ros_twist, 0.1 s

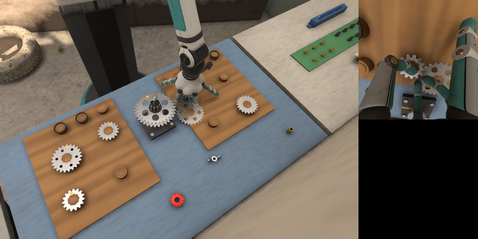R 489 256 20, -4 2 -100, 86 -52 -4, 23, tips 0 -20 132, 111 -36 131, 11 16 133, -12 15 133, -109 -36 132. Base. Camera 942 21 770, -43 20 -88, 33 94 5

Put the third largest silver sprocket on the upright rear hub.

twist: {linear: {x: -0.001, y: 0.004, z: 0.040}, angular: {x: 0.00, y: 0.00, z: 0.00}}
gripper: {position: 0.023}
thumb: {thumb_x: 0.000, thumb_y: 0.000, thumb_z: 0.000}
index: {index_x: 0.000, index_y: 0.000, index_z: 0.000}
middle: {middle_x: 0.000, middle_y: 0.000, middle_z: 0.000}
ring: {ring_x: 0.000, ring_y: 0.000, ring_z: 0.000}
little: {little_x: 0.000, little_y: 0.000, little_z: 0.000}
cmd_vel: {linear: {x: 0.000, y: 0.000}, angular: {z: 0.00}}
